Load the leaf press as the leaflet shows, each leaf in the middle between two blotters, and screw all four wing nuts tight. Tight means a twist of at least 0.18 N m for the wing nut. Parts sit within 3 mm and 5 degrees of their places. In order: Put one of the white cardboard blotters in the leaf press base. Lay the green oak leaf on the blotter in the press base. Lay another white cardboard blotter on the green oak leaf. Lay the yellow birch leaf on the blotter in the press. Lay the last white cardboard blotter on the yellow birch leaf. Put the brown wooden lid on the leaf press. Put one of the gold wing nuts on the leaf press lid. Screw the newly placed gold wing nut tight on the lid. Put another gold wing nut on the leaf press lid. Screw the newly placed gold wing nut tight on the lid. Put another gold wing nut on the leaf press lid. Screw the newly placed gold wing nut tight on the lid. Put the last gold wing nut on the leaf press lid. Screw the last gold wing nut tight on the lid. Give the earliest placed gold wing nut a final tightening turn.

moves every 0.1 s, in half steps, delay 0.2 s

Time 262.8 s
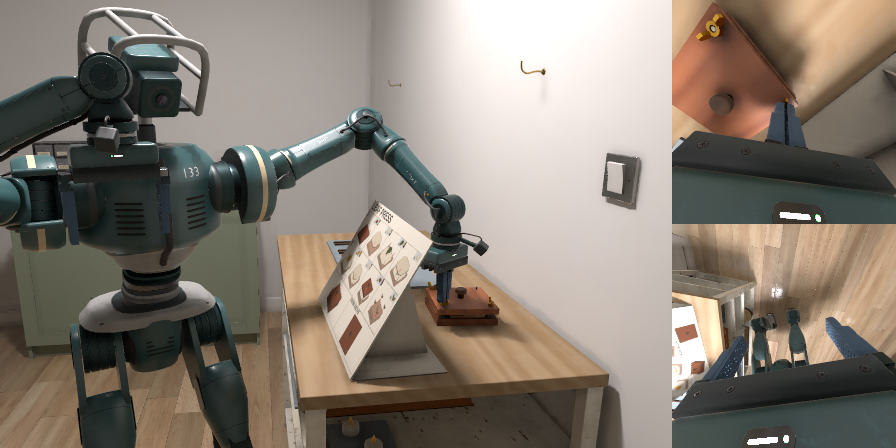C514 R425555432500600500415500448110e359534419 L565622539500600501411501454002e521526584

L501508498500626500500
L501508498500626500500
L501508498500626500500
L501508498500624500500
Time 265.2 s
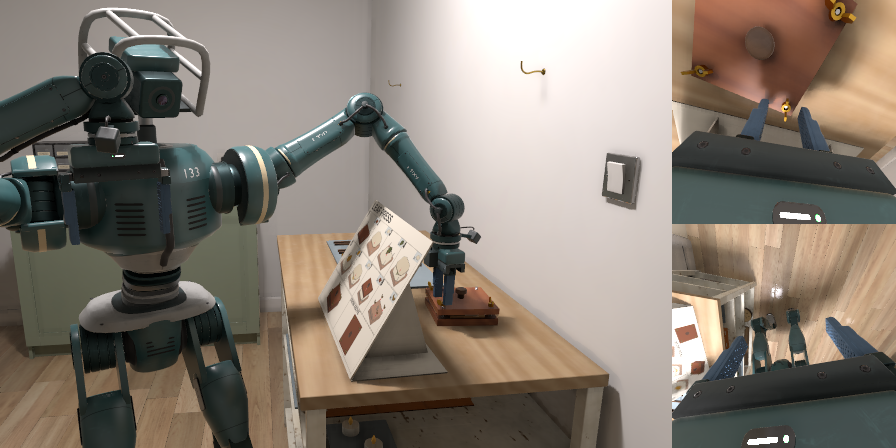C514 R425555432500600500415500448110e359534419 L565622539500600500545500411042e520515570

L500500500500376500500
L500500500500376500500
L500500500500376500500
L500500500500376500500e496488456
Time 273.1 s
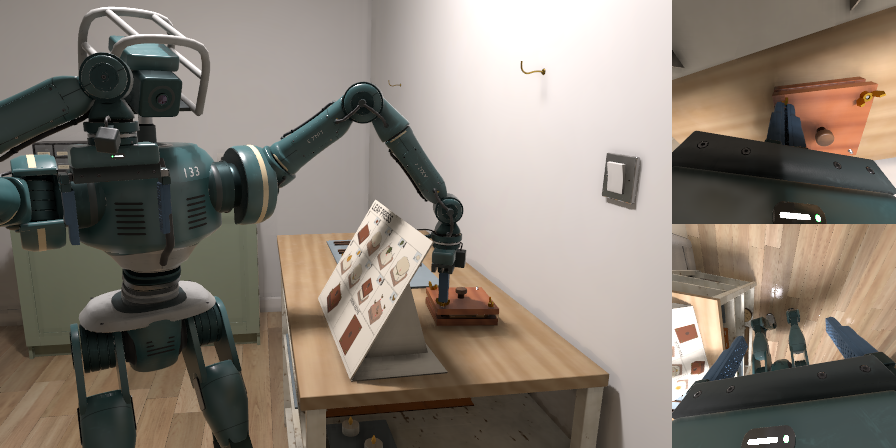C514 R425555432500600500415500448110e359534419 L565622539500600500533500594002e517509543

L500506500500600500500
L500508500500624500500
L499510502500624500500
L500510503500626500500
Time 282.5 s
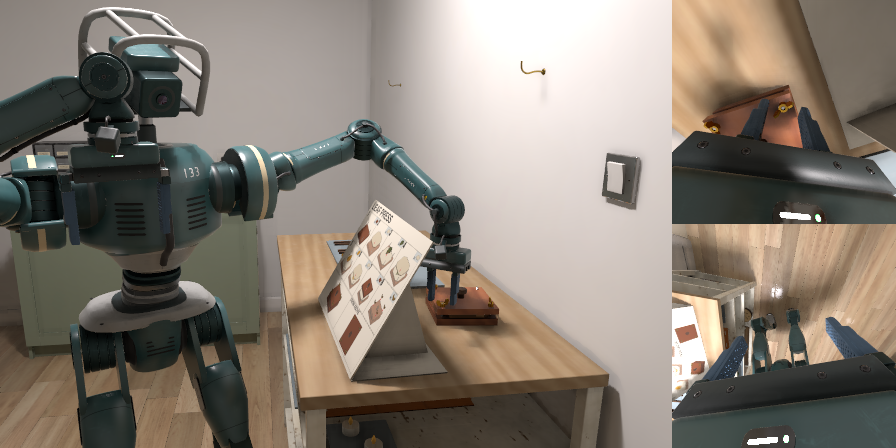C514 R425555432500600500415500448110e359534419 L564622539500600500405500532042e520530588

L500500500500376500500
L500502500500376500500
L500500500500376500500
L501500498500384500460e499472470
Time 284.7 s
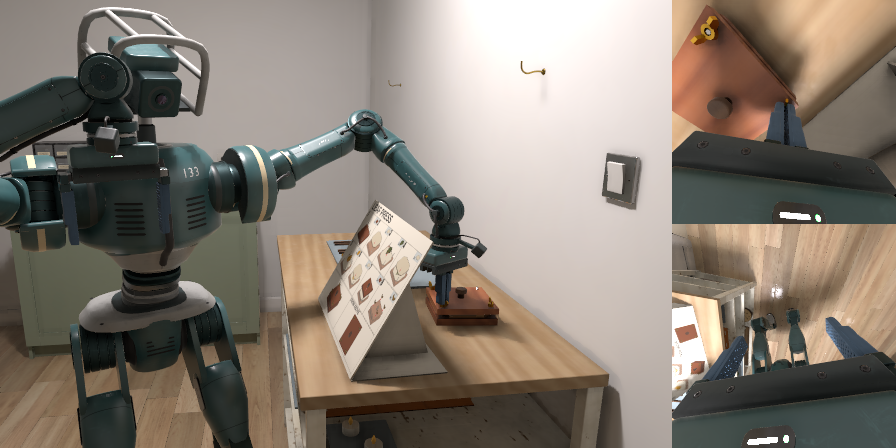C514 R425555432500600500415500448110e359534419 L565623539501600500411501455003e521527585

L499510502500590500500
L499510502500560500500
hold
hold
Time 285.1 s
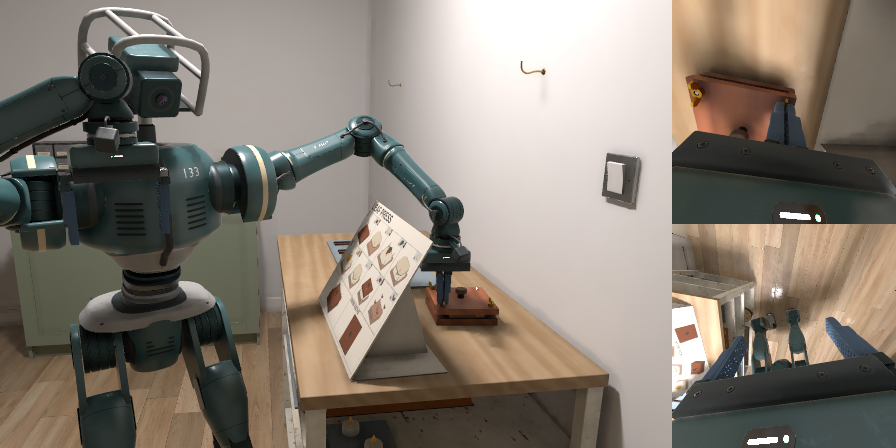C514 R425555432500600500415500448110e359534419 L564623539501600500401502511003e521530587

hold
L499508502
L499506502502500501500
L499504502
L497502500502500501517
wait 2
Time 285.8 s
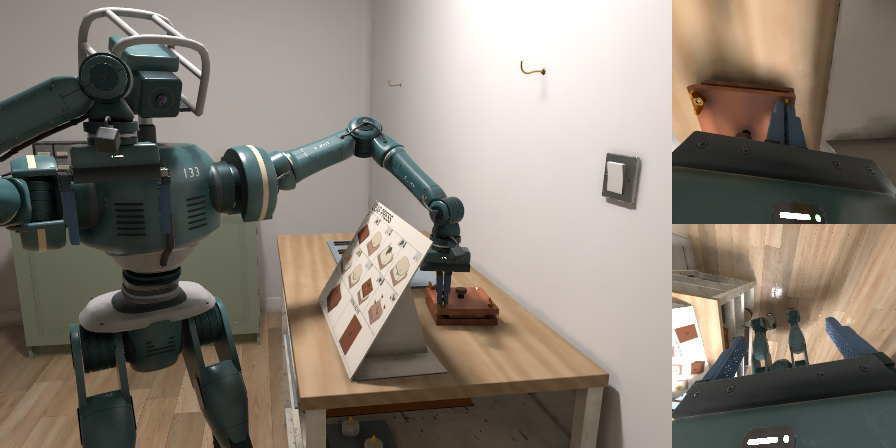C514 R425555432500600500415500448110e359534419 L564623539501600500401501512003e521530587

L500500500
L502498501
L500486503
L499472507500498500500
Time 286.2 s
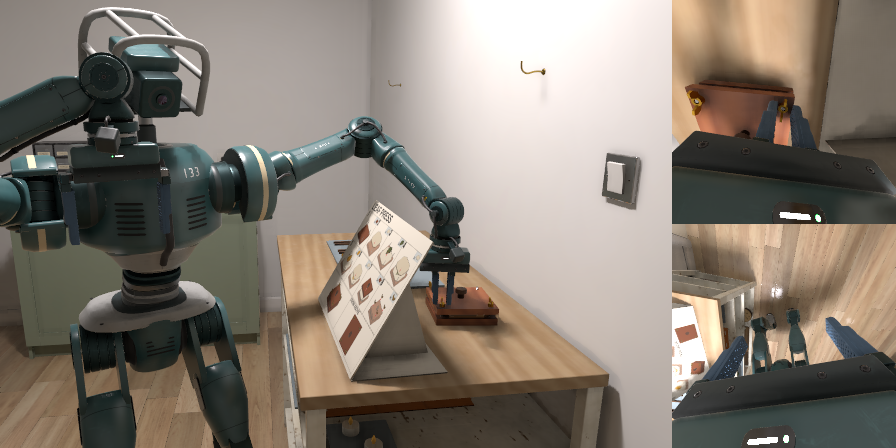C514 R425555432500600500415500448110e359534419 L564623539501600501401500512020e521530587

L493458526500492500500
L486456549500486500500
L480468581500478500500
L475488605499472502500
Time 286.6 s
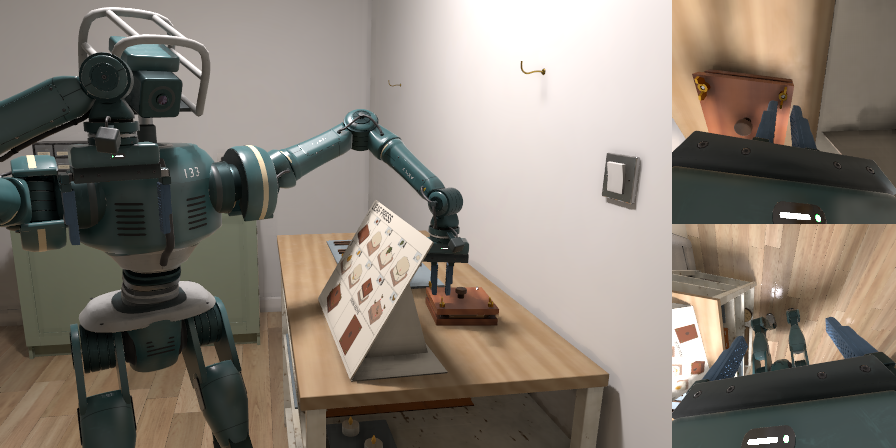C514 R425555432500600500415500448110e359534419 L563616545501600501400501507020e516523589

L470502617499468502500
L467506620500468500500
L464506617500468500500
L464506615502468501500
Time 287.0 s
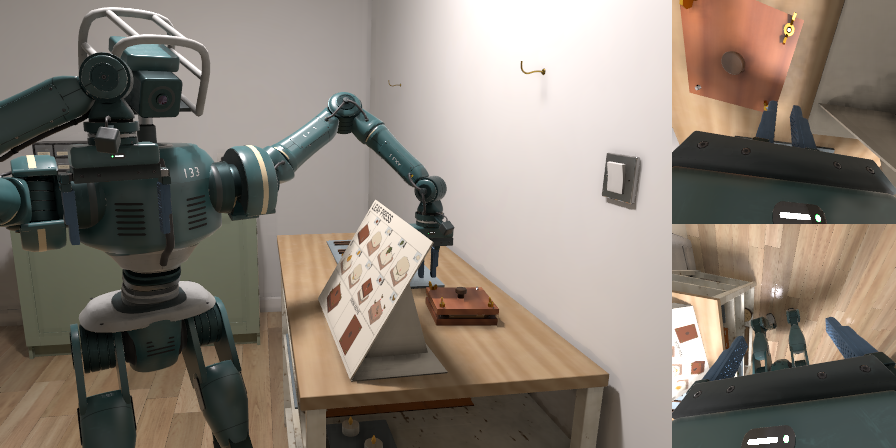C514 R425555432500600500415500448110e359534419 L557615568501600500401501486020e505514596

L461508612502468501500
L461508612502468501500
L458508612500468500500
L457506614500468500500
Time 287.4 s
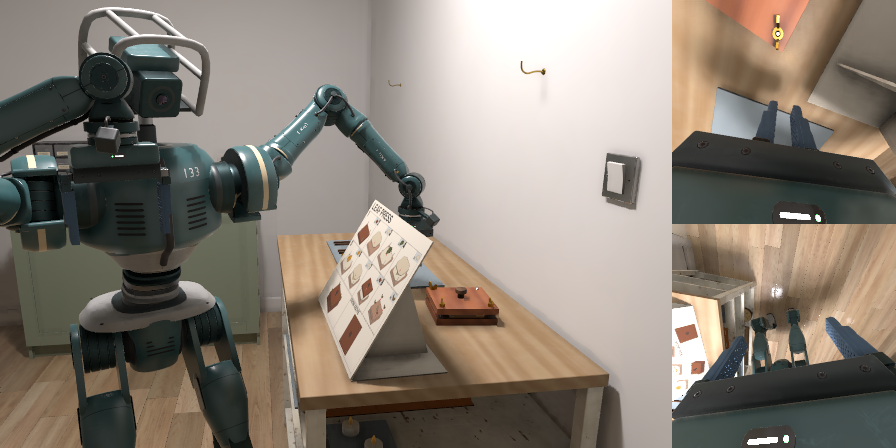C514 R425555432500600500415500448110e359534419 L549616591500600500407500463020e495511602

L451506614502468501500
L445504612502468501500
L442504609502468501500
L439504606500468500500
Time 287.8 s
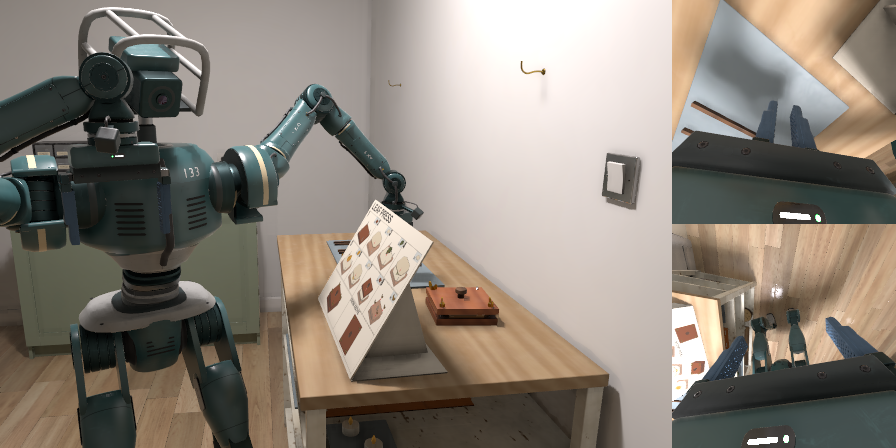C514 R425555432500600500415500448110e359534419 L540618614500600500418500443020e486511609

L439504606500468500500
L438506605502468501500
L438506602502466501500e482508511
L437506599502468501500e493504505
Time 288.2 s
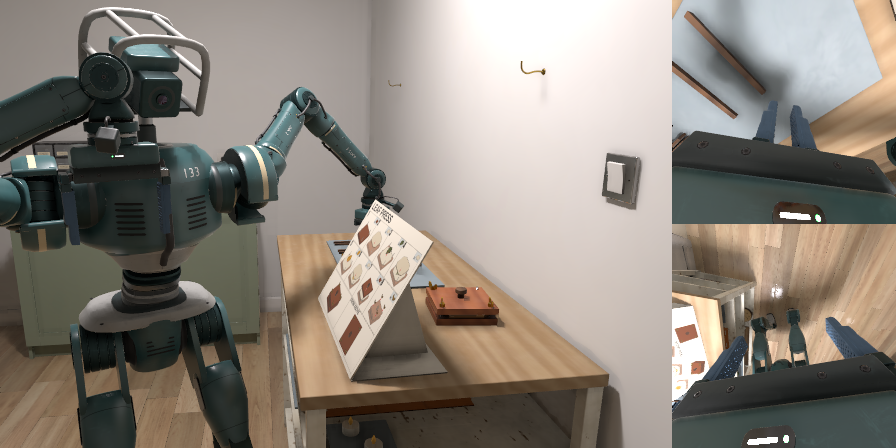C514 R425555432500600500415500448110e359534419 L527619637500600500434500425020e477513615

L443504590503472500500e490512512
L450508579501474498500e480522520
L461514557500480500500
L475520534500488500500
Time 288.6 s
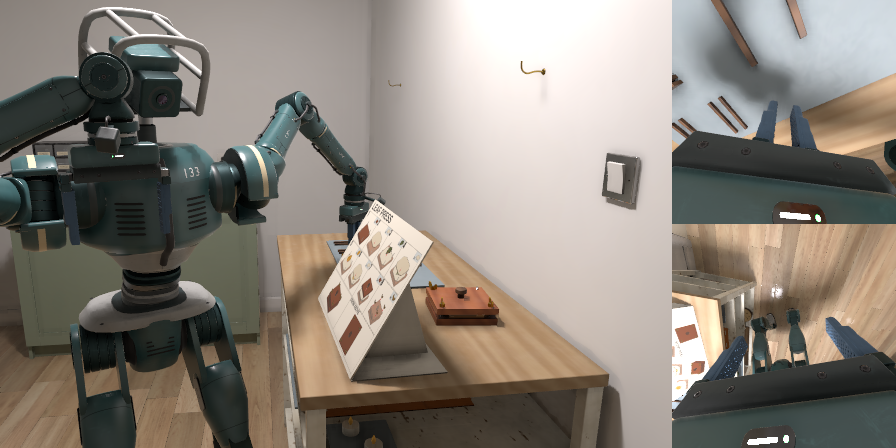C514 R425555432500600500415500448110e359534419 L515620655500600500451500413020e473516617

L490518515
L496514507
hold
hold
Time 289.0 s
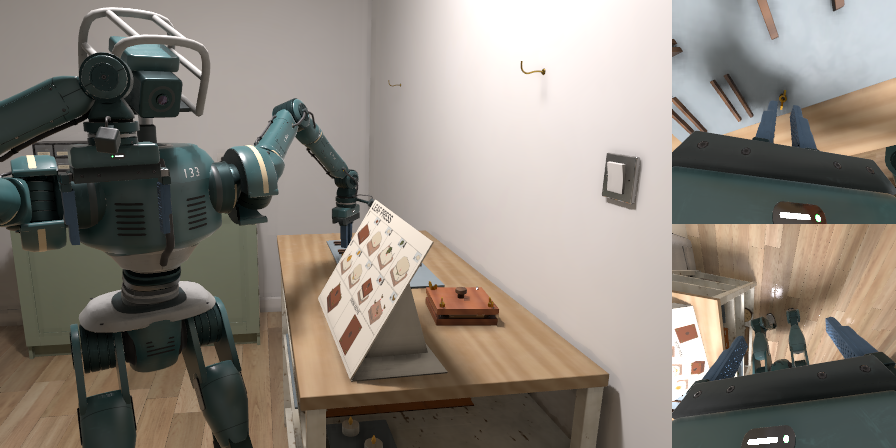C514 R425555432500600500415500448110e359534419 L512623660500600500456500410020e472520620

hold
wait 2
L501508498500498500492
L501518498502496501500
L500530500
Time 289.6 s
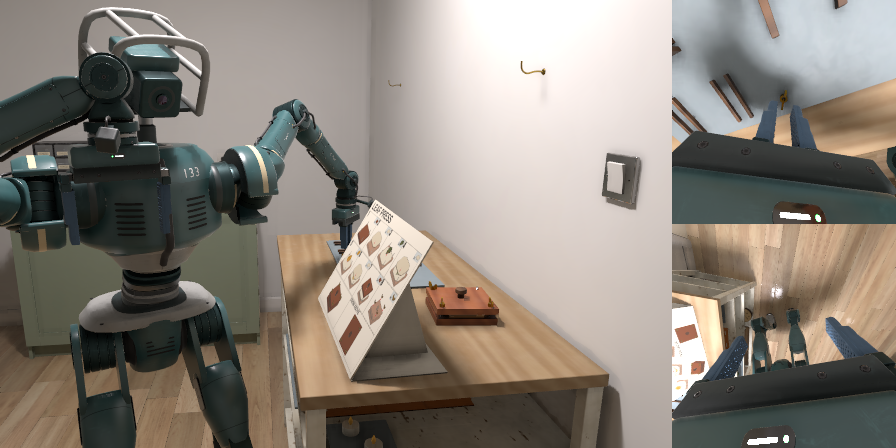C514 R425555432500600500415500448110e359534419 L512624660500600500456500410020e473520620

L500536500
L500530500
L500518500
hold
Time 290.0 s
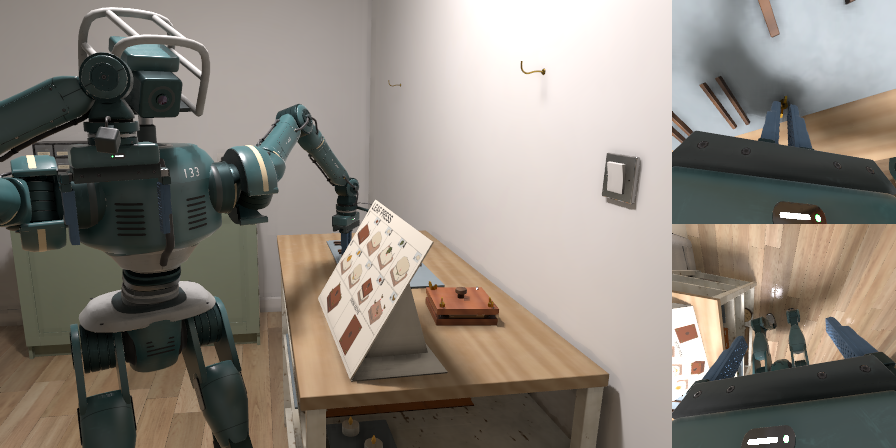C514 R425555432500600500415500448110e359534419 L512631660500600501457500410012e475524621

hold
hold
L500500500500500500488
hold
hold
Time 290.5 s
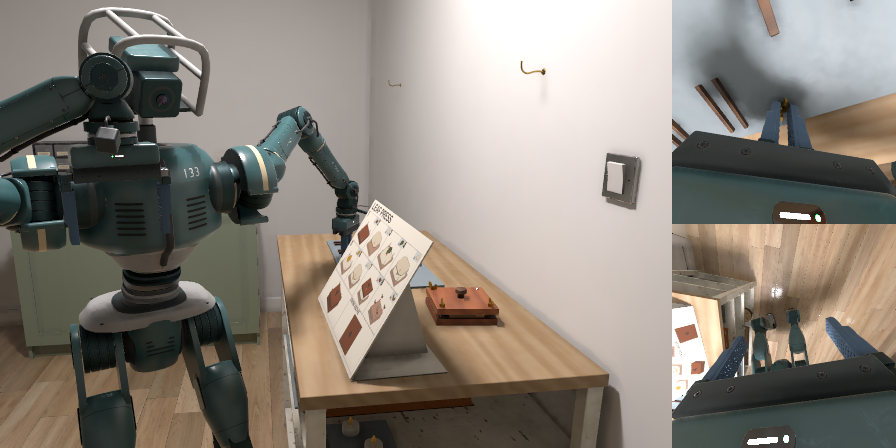C514 R425555432500600500415500448110e359534419 L512631660500600501457500410012e475524621

hold
hold
hold
hold
hold
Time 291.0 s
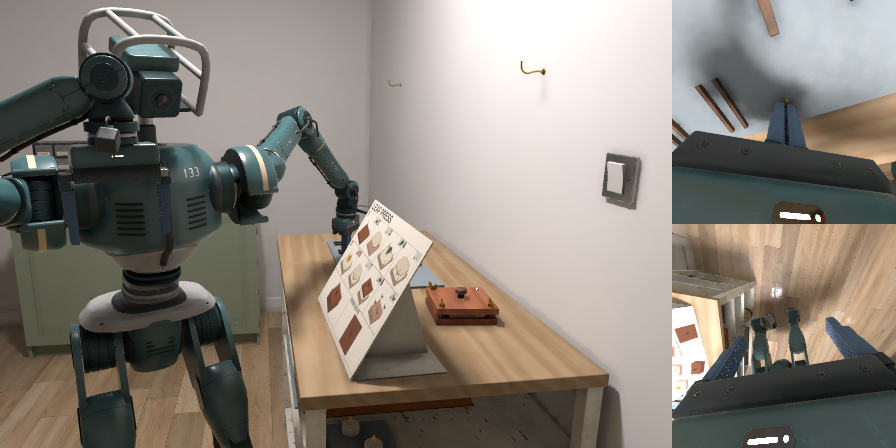C514 R425555432500600500415500448110e359534419 L512631660500600501457500410002e475524621

L501492498500498500500
L505484494500494500500
L518476479500476500500
L535474459500452500500
L555476437500426500500
L570482420500406500500
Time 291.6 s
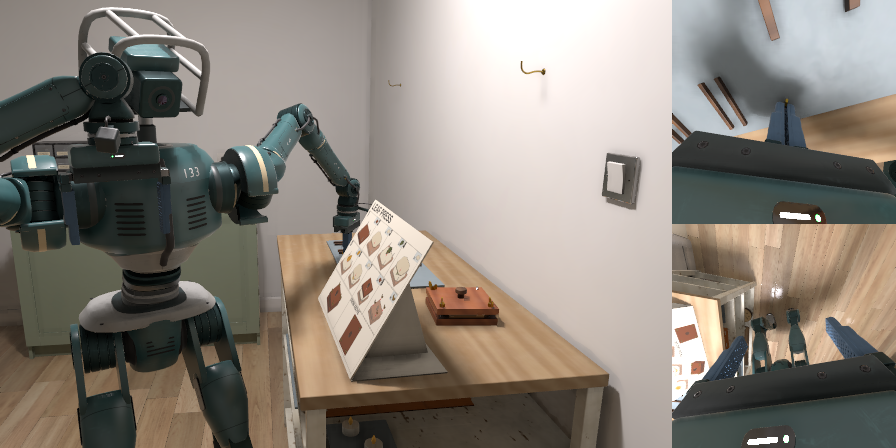C514 R425555432500600500415500448110e359534419 L514628657500600501468501405002e478519618

L576486412498396499500
L579490409498392499500
L582490409500392500500
L582492409500392500500
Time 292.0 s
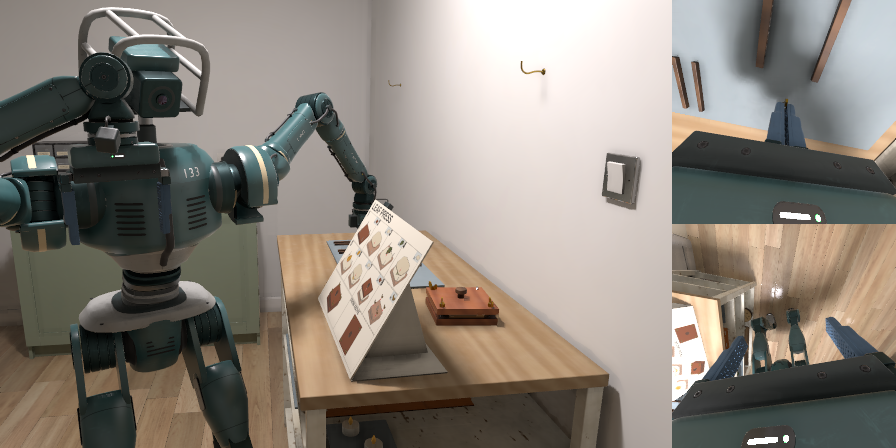C514 R425555432500600500415500448110e359534419 L529624641500600501534501406002e495512604

L581492406500392500500
L581492406498392499500
L580490405498392499500
L580490405500392500500
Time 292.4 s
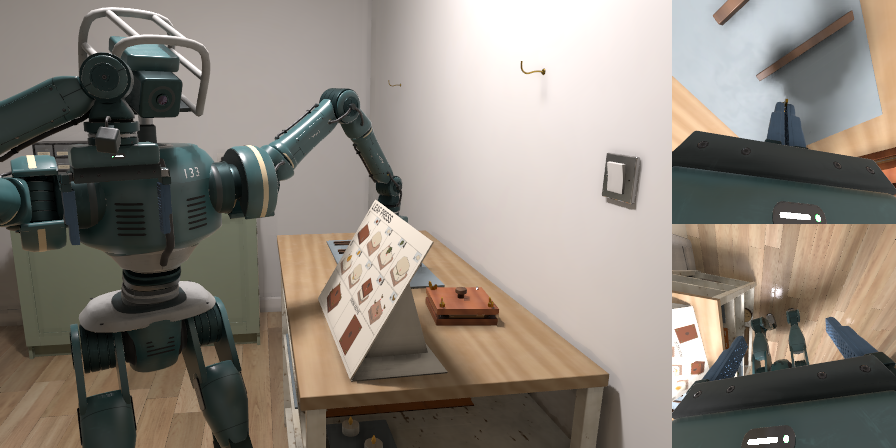C514 R425555432500600500415500448110e359534419 L546622622499600500590501457002e510511586

L583488405500392500500
L584488409500392500500
L585486412498392499500
L583488413498390499500
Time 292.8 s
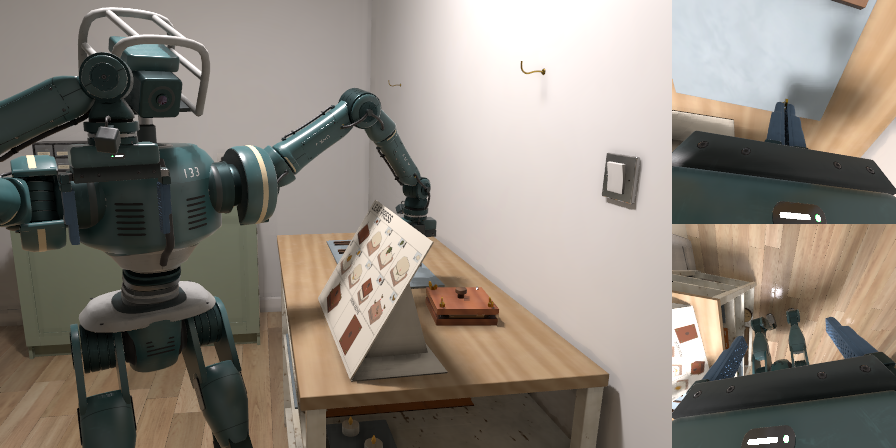C514 R425555432500600500415500448110e359534419 L563620602499600500595501532002e520514567

L585488412501390498500
L583490411500392500500
L579492412500400500500e522548447
L570496423500408500500e517548465
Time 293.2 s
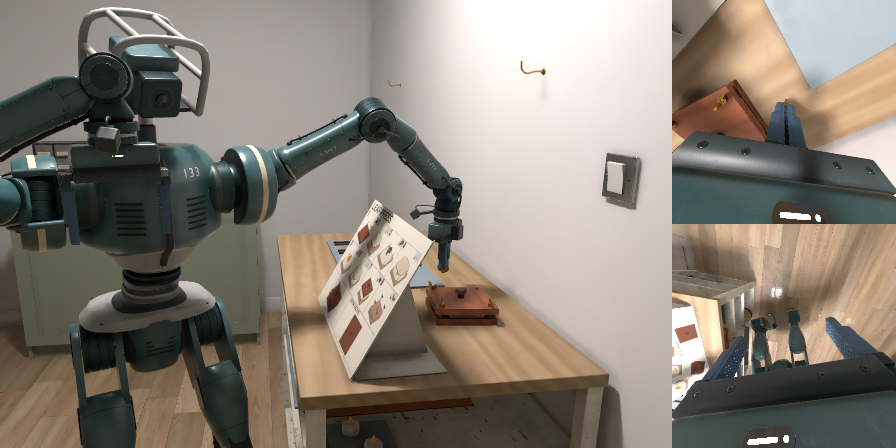C514 R425555432500600500415500448110e359534419 L580618584500600500545500589002e526523550

L551504441498430499500e513538479
L531512461498452499500e509528492
L516512482498476499500e506516502
L504510495e502506504
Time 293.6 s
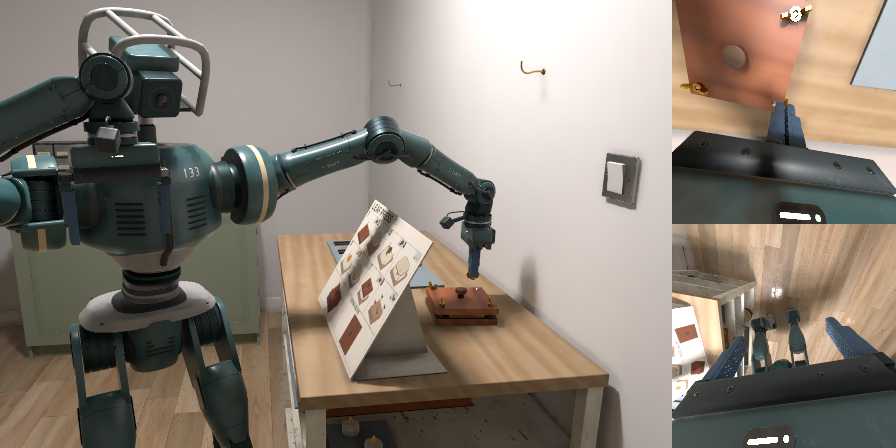C514 R425555432500600500415500448110e359534419 L592618569500600500489500599002e529531545

L499506502501498498500
hold
hold
hold
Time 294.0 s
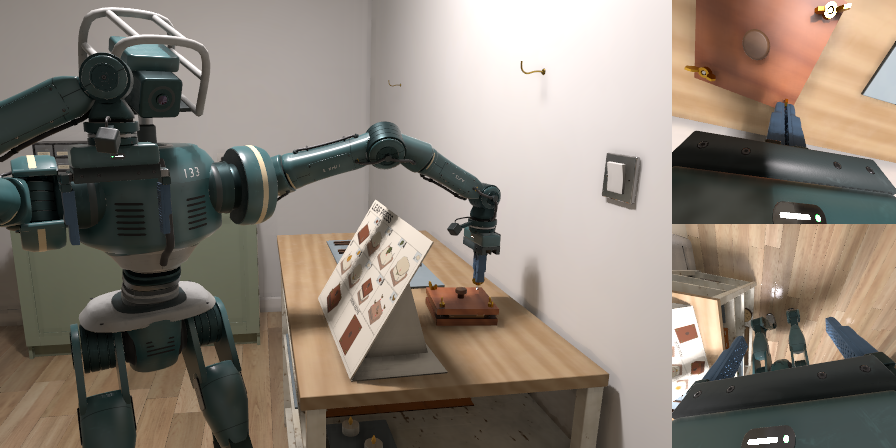C514 R425555432500600500415500448110e359534419 L593620568500600500481500598002e529532545

L502502501
L502506504
L502510504
L500512503
L497508500
